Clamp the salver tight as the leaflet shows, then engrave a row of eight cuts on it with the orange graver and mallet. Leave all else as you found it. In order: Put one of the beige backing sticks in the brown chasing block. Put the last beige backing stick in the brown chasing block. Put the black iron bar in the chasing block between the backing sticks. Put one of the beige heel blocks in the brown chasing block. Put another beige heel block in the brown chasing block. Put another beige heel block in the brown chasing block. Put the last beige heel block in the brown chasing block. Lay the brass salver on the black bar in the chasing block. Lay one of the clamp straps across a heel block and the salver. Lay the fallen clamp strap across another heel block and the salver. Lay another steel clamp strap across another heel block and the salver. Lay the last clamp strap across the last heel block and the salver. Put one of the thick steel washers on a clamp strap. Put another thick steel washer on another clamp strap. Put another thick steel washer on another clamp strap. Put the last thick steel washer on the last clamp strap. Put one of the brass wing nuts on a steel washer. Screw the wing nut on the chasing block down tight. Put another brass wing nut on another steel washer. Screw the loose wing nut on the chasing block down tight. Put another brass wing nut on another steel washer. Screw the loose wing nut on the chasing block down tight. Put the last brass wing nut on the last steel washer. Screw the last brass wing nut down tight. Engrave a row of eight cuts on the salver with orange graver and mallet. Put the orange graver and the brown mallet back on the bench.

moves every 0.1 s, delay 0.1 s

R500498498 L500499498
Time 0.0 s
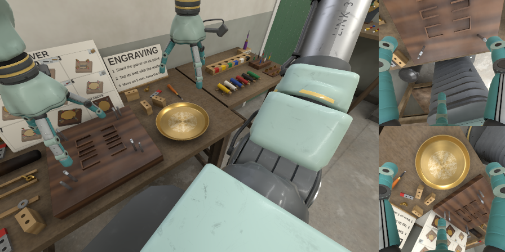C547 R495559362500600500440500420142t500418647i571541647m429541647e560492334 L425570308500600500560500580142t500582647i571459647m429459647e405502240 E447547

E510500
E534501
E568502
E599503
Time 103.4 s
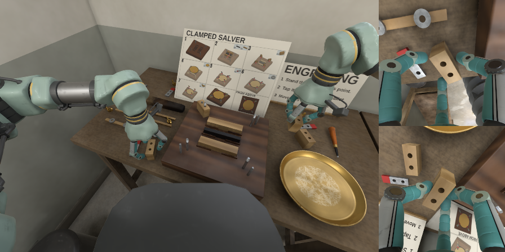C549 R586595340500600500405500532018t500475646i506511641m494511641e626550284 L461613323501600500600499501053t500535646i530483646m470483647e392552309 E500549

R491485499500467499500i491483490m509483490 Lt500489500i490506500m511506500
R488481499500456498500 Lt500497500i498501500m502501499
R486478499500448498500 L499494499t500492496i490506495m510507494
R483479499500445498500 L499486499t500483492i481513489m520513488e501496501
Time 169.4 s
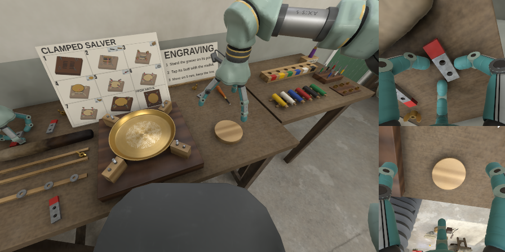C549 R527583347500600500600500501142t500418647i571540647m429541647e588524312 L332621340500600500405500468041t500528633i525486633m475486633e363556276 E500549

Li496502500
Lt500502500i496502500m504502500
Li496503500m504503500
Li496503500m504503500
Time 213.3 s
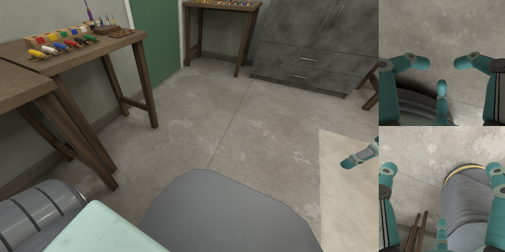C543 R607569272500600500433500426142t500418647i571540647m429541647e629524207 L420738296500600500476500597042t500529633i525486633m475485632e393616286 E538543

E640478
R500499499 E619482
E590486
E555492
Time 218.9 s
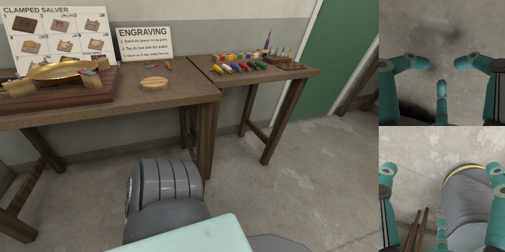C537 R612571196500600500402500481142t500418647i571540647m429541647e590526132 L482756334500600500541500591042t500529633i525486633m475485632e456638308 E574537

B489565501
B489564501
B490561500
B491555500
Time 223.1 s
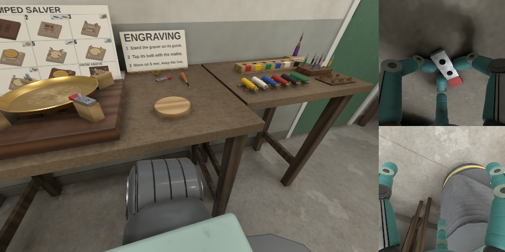C537 R612571196500600500402500481142t500418647i571540647m429541647e590526131 L479764334500600500545500590025t500527633i516491633m487492633e467640309 E575537

L499499501m504503500
L499496501t500495499i498501499m502502499
L499492501t500492498i494503497m505504496
L500488500t500489496i490505494m508506493
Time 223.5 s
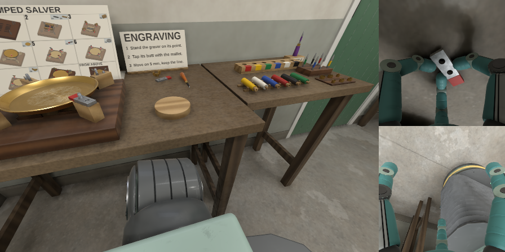C537 R612571196500600500402500481142t500418647i571540647m429541647e590526131 L479763335500600500545500589022t500526633i515491632m489492633e465640309 E575537

L500484500t500490495i490506493m509507491
L500481500t500489495i491507494m509508492
L500480500
L500485500i496506497m505509496
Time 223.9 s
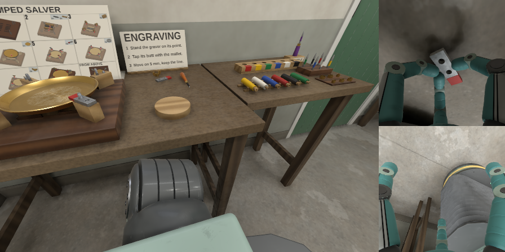C537 R612571196500600500402500481142t500418647i571540647m429541647e590526131 L479758335499600500545500590015t500525633i508491629m494491630e457637309 E575537

hold
hold
hold
hold
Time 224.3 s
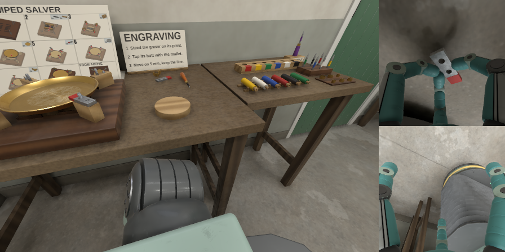C537 R612571196500600500402500481142t500418647i571540647m429541647e590526131 L479756334500600500545500590015t500525634i508491630m495491631e454636309 E575537

Lt500489494i497507496 B500497500
B500489500
B500478500
Lm503510495 B500466500
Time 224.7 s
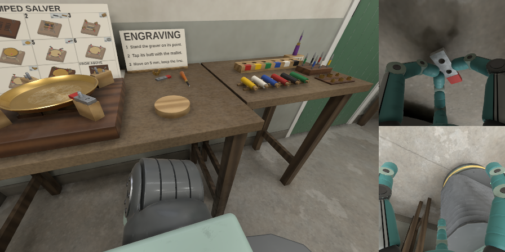C537 R612571196500600499402500481142t500418647i571540647m429541647e591526130 L479756333500600500545500590015t500525634i508491630m495492631e454636308 E575537

B500455500
B500446500
B500440500
Li498508496 B500436499
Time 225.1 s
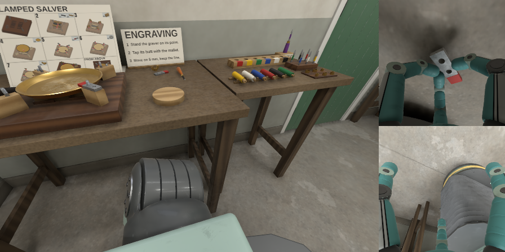C537 R612571196500600500402500481142t500418647i571540647m429541647e590526131 L479756334500600500545500590015t500525634i508491630m495492631e454636309 E575537

B500434499
B500434500
B500437500
B500442500
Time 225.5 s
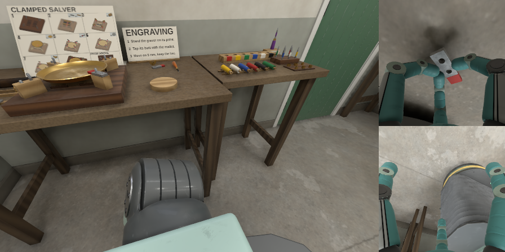C537 R612571196500600500402500481142t500418647i571540647m429541647e590526132 L479756335500600500545500590015t500525634i508492630m495492631e454636309 E575537

B500450500
Lt500488493m502510495 B500459500
B500469499
B500481500
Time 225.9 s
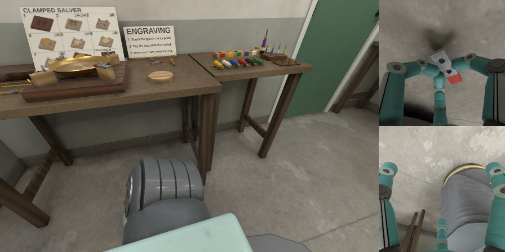C537 R612571196500600500402500481142t500418647i571540647m429541647e590526132 L479755335500600501545500590015t500525634i508492630m495492631e454636310 E575537

hold
hold
Li499508497m501511496
hold
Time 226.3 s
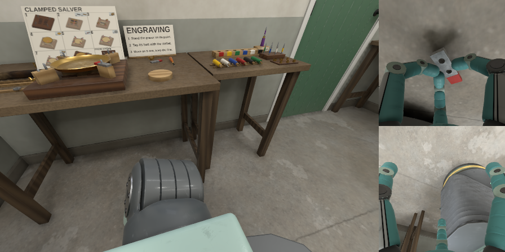C537 R612571196500600500402500480142t500418647i571540647m429541647e590526131 L479756334500600500545500590015t500525634i508492630m495492631e454636309 E575537

hold
hold
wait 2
R499496500 L500496500
R499492500e500493501 L500492500e500493500
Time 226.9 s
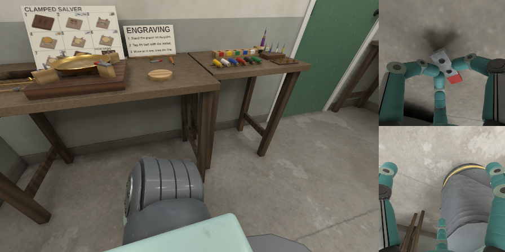C537 R612571196500600500402500481142t500418647i571540647m429541647e590526131 L479756334500600500545500590015t500525634i508492630m495492631e454636309 E575537

R499486500e500488500 L500486500e501487500
R499481499e501481500 L500481500e502481500
R500476499e500477500 L500476500i500509497m500511496e500477500
R500471499e500473501 L500470500e496473500
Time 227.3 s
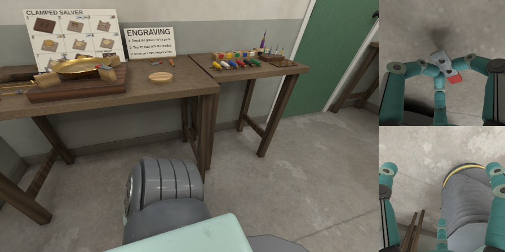C537 R612571196500600500402500481142t500418647i571540647m429541647e590526131 L479755334500600500545500590015t500525634i508492630m495492631e454636309 E575537

R499466500e500470502 L500466500e493470501
R499467500e500471501 L500467500e495470501
R499470500e500472501 L500470500e499472501
R499472499e500473500 L500472500e501473500
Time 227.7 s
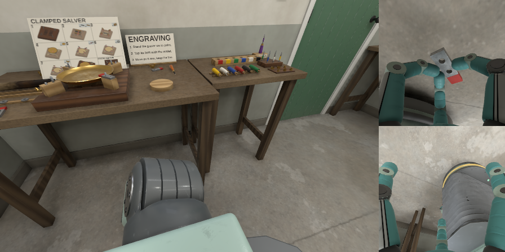C537 R612569196500600500402500481142t500418647i571540647m429541647e590525131 L479754334500600500545500590015t500525634i508492630m494492631e452635309 E575537

R499472499e500473501 L500471500e500473500
R499472499e501473500 L500472500e501473500
R499471500e501473501 L500471500e500472500
R499471500e501472501 L499471500e500472500
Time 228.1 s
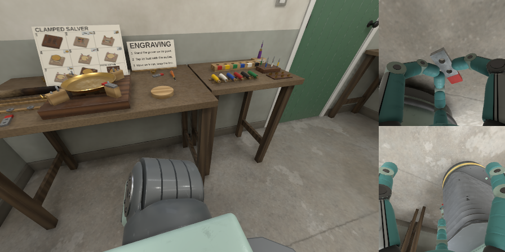C537 R612569196500600500402500481142t500418647i571540647m429541647e590525131 L479754335500600500545500590015t500525634i508492630m494492631e452635309 E575537

R499471500e501472501 L500471500e501472500
R499471499e500472500 L499471500e500472500
R499472499e500473500 L500472500e501473500
R500472499e500473501 L500471499e500473500
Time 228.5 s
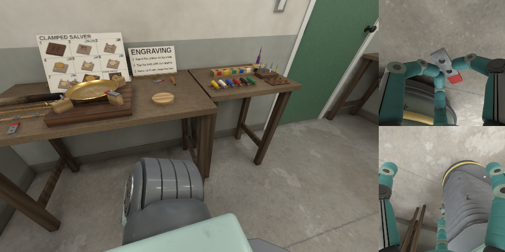C537 R612569196500600500402500481142t500418647i571540647m429541647e590525131 L479754335500600500545500590015t500525634i508492630m494492631e452635309 E575537

R500472500e501473501 L500472499e501473500
R499472500e501473501 L500472500e501472500
R499472500e501473501 L500472500e502473500
R499471499e500472500 L500471500e500472500
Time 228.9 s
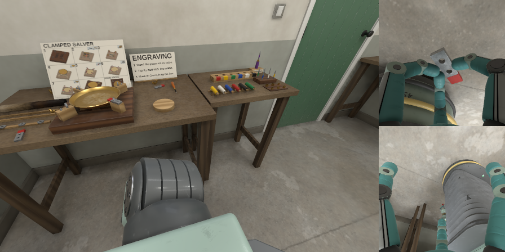C537 R612569196500600500402500481142t500418647i571540647m429541647e590525131 L479754334500600500545500590015t500525634i508492630m494492631e452635309 E575537

R499470499e500472501 L500470500e499472501
R499472499e500473500 L500472500e501473501
R499472500e501474501 L499473500t500487492i501509498m499510497e501473500
R499473500e501474501 L500473500e501473500
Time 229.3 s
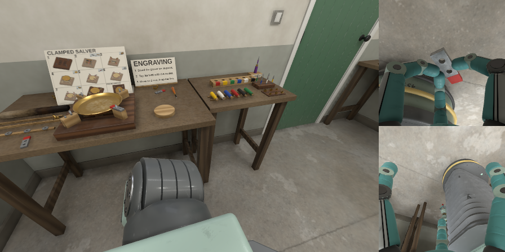C537 R612569196500600500402500481142t500418647i571540647m429541647e590525131 L479754335500600500545500590015t500525634i508492630m494492631e452635309 E575537

R499473500e501474501 L500472500e501474500
R499475499e501475500 L500474500e504475500
R499479499e501478500 L500479500e508477499
R499485499e501484500 L500485500e508484499
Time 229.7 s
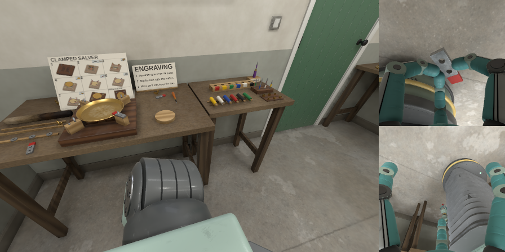C537 R612570196500600500402500481142t500418647i571540647m429541647e590526131 L479755335500600500545500590015t500525633i508492630m494492631e453636309 E575537

Le505491500
hold
R499497500
L499498500
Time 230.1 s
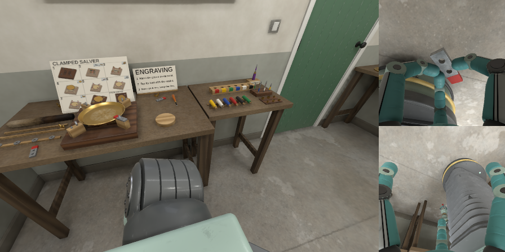C537 R612571196500600500402500481142t500418647i571540647m429541647e590527131 L479756335500600500545500590015t500525633i508492630m494492631e454636309 E575537

hold
hold
hold
L509490503
L519480506
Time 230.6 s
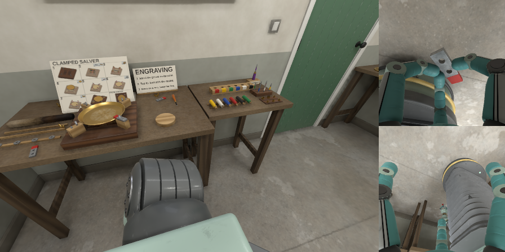C537 R612571196500600500402500481142t500418647i571540647m429541647e590526131 L479756334500600500545500590015t500525633i508492630m494492631e454636309 E575537

L532467510
L541458512
L548452514e495485529
L550449515e501482538
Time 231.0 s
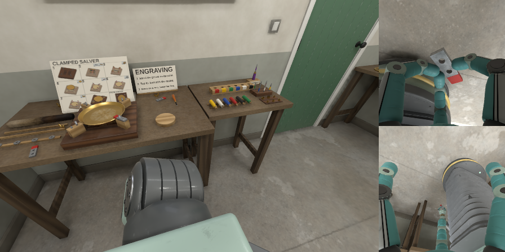C537 R612571196500600500402500481142t500418647i571540647m429541647e590526131 L489746338500600500545500590015t500525633i509492631m494492631e451632315 E575537

L550449514e508478546
L550448513e514475550
L548448511e519475549
L548446510e523474547
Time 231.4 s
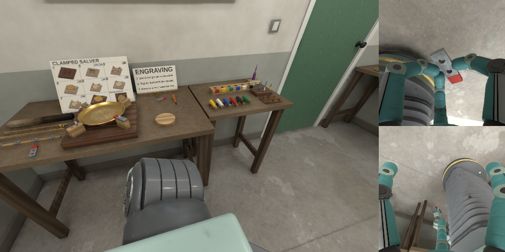C537 R612571196500600500402500481142t500418647i571540647m429541647e590526131 L506729343500600501545499590015t500525633i509492631m494492631e454625330 E575537

L547445508e525474544
L546444506e526476538
L545443503e528475536
L545442501e530474534
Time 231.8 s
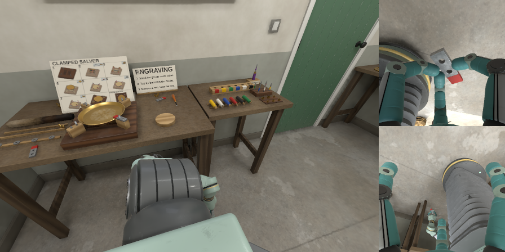C537 R612571196500600500402500481142t500418647i571540647m429541647e590526131 L522711345500600501545500590015t500525633i509492631m494492631e462617343 E575537

L543441499
L542440497
L541439495e534476525
L541439494e536476523
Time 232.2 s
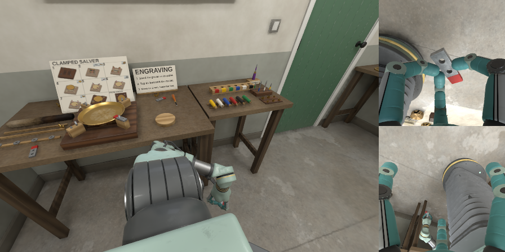C537 R612571196500600500402500481142t500418647i571540647m429541647e590526131 L536692345500600501545500590015t500525633i509492631m494492631e472609353 E575537

L540439493e537477520
L540439492e539477517
L539438492e540477515
L538438491e541478512
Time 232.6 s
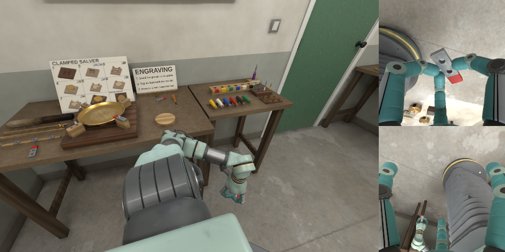C537 R612571196500600500402500481142t500418647i571540647m429541647e590526131 L550673343500600500545500590015t500525633i509492631m494492631e484601359 E575537

L536437488e541476511
L534436486i500509496e542475509
L531435483e542472508
L528435481e542471506
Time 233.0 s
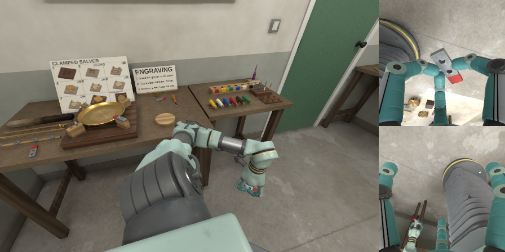C537 R611571196500600500402500481142t500418647i571540647m429541647e590526131 L562652339500600500545500590015t500525633i509492631m494492631e497593362 E575537

L525435478e541470504
L523434475e542467502
L520434472e543462500
L517434470e541458499
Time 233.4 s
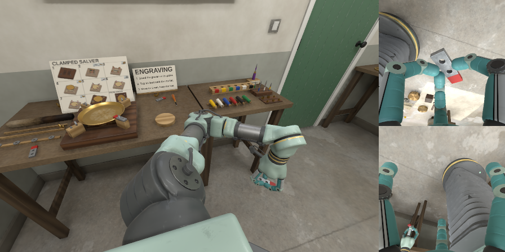C537 R611571196500600500402500481142t500418647i571540647m429541647e590526131 L571631332500600500545500590015t500525633i509492631m494492631e511582364 E575537

L515434470e538455498
L514434469e539453494
L513435468e538452491
L513435467e538454487
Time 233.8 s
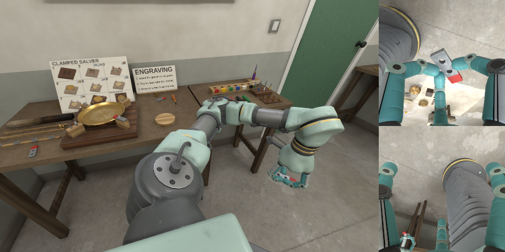C537 R611571196500600500402500481142t500418647i571540647m429541647e589526131 L576610322500600500545500589015t500525633i509492631m494492631e523566362 E575537

Re501501501 L513435468e535451485
L512436469e532453483
L510445473e528459482
L508456479e522469484
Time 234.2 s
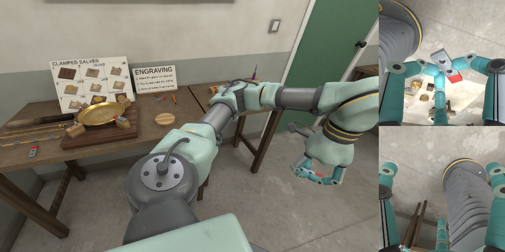C537 R611571196500600500402500481142t500418647i571540647m429541647e589526131 L580589312500600500545500590015t500525633i509492631m494492631e534551357 E575537

L504473487e513482490
Le506491495
hold
L499498499
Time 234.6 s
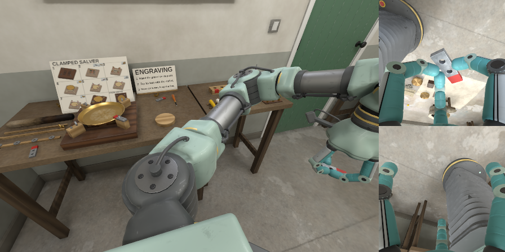C537 R611571196500600500402500481142t500418647i571540647m429541647e589526131 L582581308500600500545500589015t500525633i509492631m494492631e537546355 E575537

hold
hold
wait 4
B500500501
B501502505
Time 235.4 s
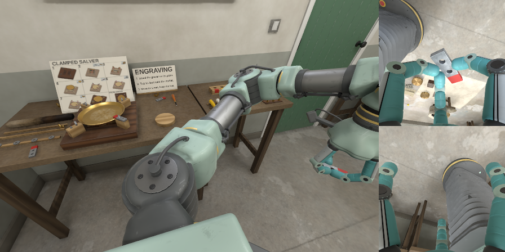C537 R611571196500600500402500481142t500418647i571540647m429541647e589526131 L582581307500600500545500589015t500525633i509492631m494492631e537546355 E575537

B503504510
B504505515
B505507521
B507509527
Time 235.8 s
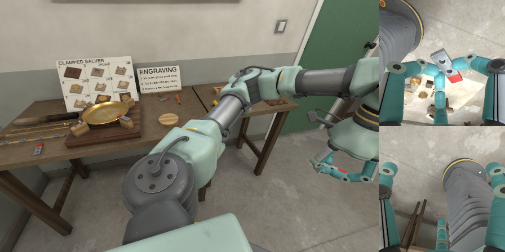C537 R611571196500600500402500481142t500418647i571540647m429541647e589526131 L582581307500600500545500589015t500525633i509492631m494492631e537546355 E575537

B508511532
B509513536
B510514541
B512516546
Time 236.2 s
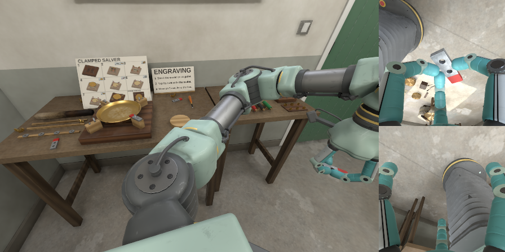C537 R611571196500600500402500481142t500418647i571540647m429541647e589526131 L582581307500600500545500589015t500525633i509492631m494492631e537546355 E575537

B513518551
B513519555
B514520560
B515522564
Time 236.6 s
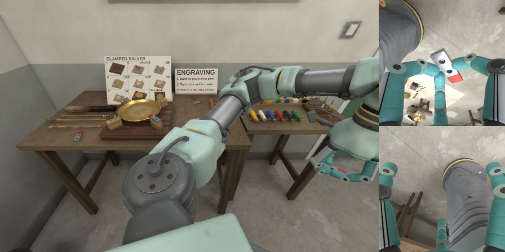C537 R611571196500600500402500481142t500418647i571540647m429541647e589526131 L582581307500600500545500589016t500525633i509492631m494492631e537546355 E574537

B516524567
B517525570
B517526573
B518527576
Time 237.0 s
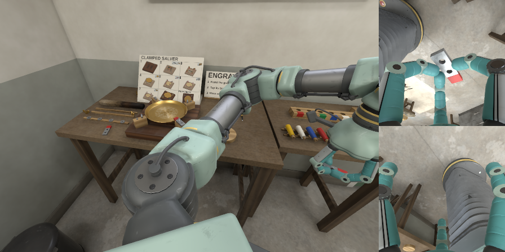C537 R611571196500600500402500481142t500418647i571540647m429541647e589526131 L582581307500600500545500589016t500525633i509492631m494492631e536546355 E575537

B519528579
B519528581
B519529583
B519530584
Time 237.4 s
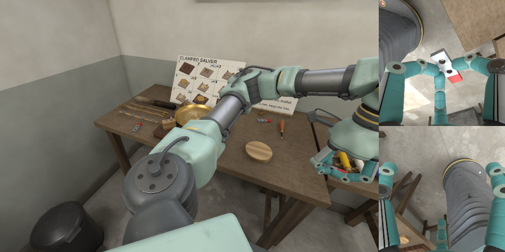C537 R611571196500600500402500481142t500418647i571540647m429541647e589526131 L582581307500600500545500589016t500525633i509492631m494492631e536546355 E574537

B520531585
B520531587
B520531587
B520531587
